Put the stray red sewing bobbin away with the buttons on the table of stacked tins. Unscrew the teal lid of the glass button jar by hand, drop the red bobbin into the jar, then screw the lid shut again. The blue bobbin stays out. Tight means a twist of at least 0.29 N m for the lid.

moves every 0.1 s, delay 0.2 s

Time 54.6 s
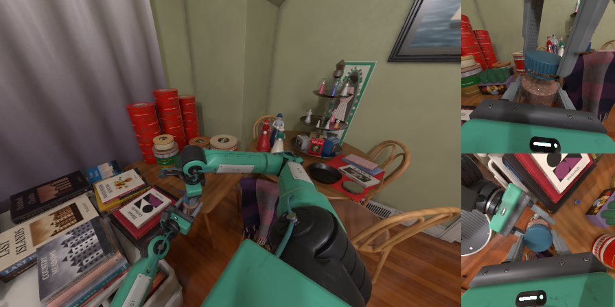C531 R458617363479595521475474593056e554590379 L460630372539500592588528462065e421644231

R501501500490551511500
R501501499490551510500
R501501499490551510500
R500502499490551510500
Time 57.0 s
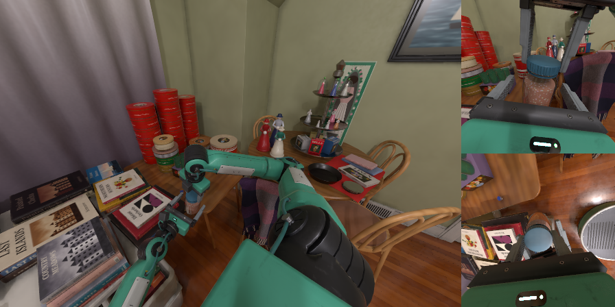C531 R461619369480596522578529445056e557595377 L459629369539500592588528462100e421646228

R521502548497498496500 L491491478
R520505548497498496500 L493494483
R519508547497499496500 L495494488
R519510548496499496500 L498496493
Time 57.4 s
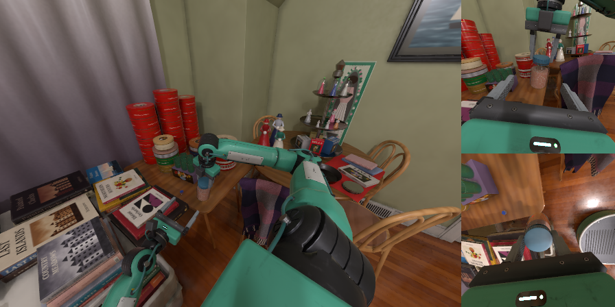C531 R469619390483597518580524446056e569585376 L454625359539500592588528463100e419649219

R518512547496498495500
R517513547497498495500
R516513547497498496500
R516514547496498496500
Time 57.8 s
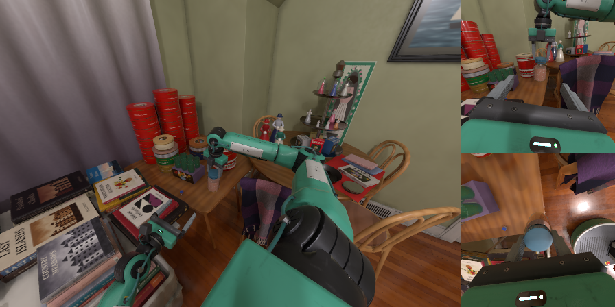C531 R477625412489599511583515446056e570584375 L453623356539500592588528463100e418650217

R516516545496498495500
R514523541497498495500
R512530535497498496500
R509534525498499497500
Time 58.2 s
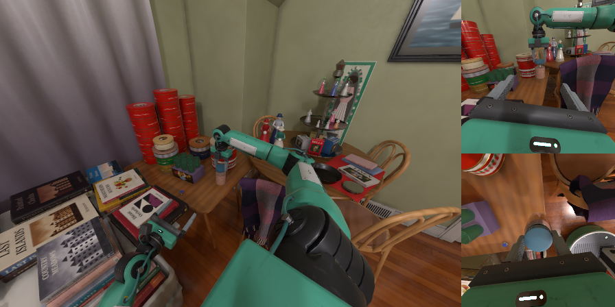C531 R485632433496600503585506448056e562589377 L453623356539500592588528463100e418650217

R505532515
R503525507
R501517502
R500511500500499500500
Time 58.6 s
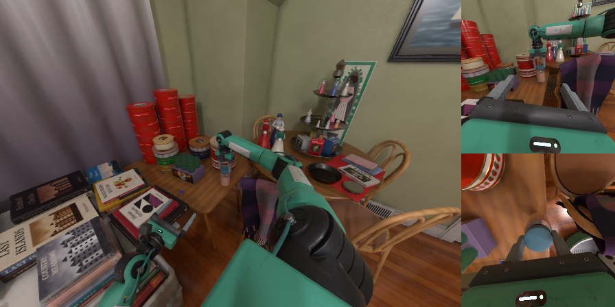C531 R489645445500600499586500450056e553595378 L453624356539500592588528463100e419650216

R500508499
R499504499
R500501499
hold
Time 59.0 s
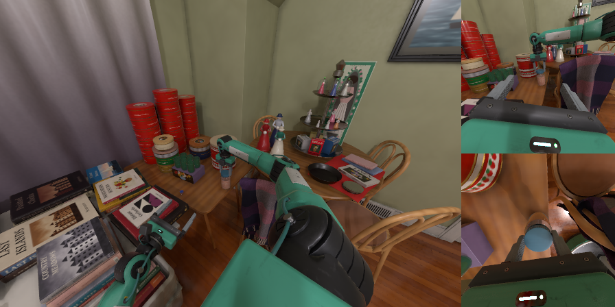C531 R489654447500600500587500450056e552597378 L453623356539500592588528463100e419650216

hold
R500500499501500500524
hold
hold
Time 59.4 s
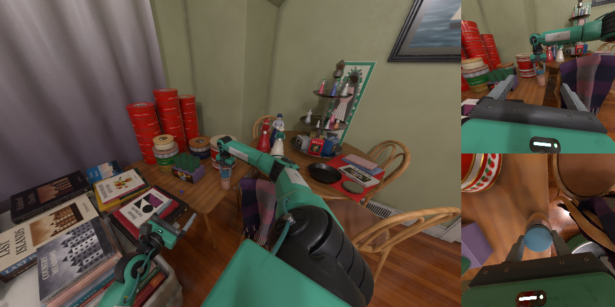C531 R489654447500600500587500450056e551597378 L453623356539500592588528463100e418650217

hold
R501492498
R501482497
R501470494503500501500
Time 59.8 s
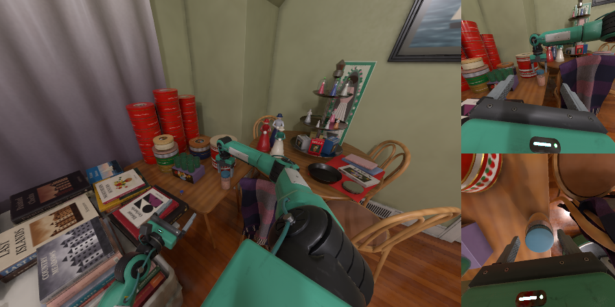C531 R489655447500600500587500450080e552597377 L453623356539500592588528463100e419650217

R502460490508500502500
R505457485514500503500
R507460477517500505500
R507467473516500505500
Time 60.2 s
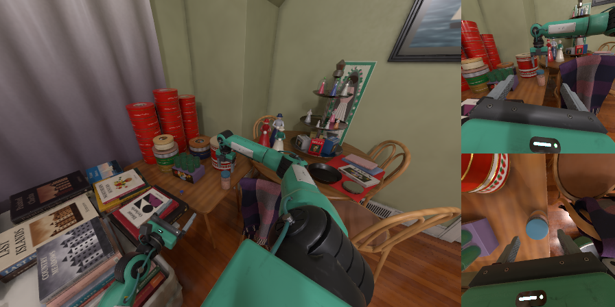C531 R490641444498600509587506451080e558592377 L453623356539500592588528462100e419650216

R506476476512500503500
R503486485507500502500
R501494494
hold
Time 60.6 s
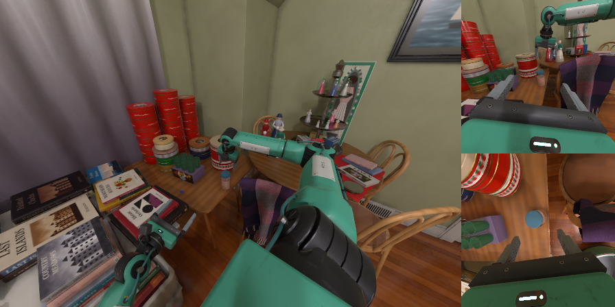C531 R492629435493595530586521454080e577577373 L452623356539500592588528463100e418650217

R500499499
hold
hold
hold
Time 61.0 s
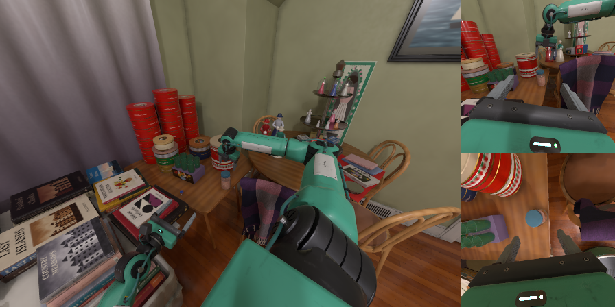C531 R492628434492595531586522454080e579575372 L453623356539500592588528462100e418650217

hold
hold
hold
hold
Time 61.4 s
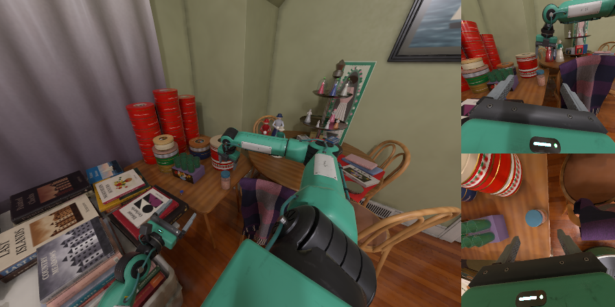C531 R492628434492595531586522454080e579575372 L453623356539500592588528463100e418650217

hold
hold
hold
hold
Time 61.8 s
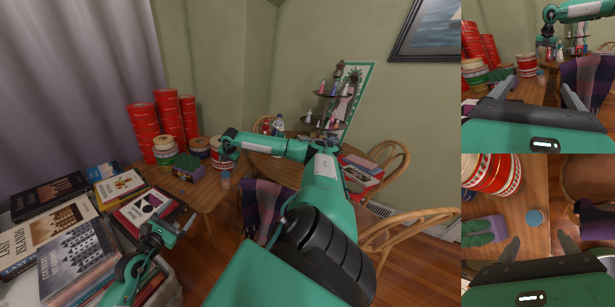C531 R492628434492595531586522454080e579575372 L453623356539500592588528463100e418650217

done
